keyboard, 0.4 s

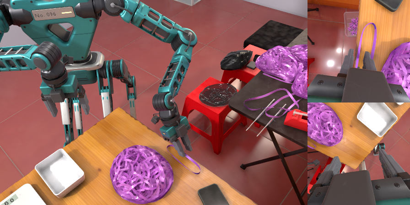R -329 624 632, 0 100 0, -100 0 0, 94. L 26 872 631, 30 88 -36, -76 0 -65, 26. Camera 901, -7 70 71, 99 10 0

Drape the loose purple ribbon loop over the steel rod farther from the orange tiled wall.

L> d2 f12 s3
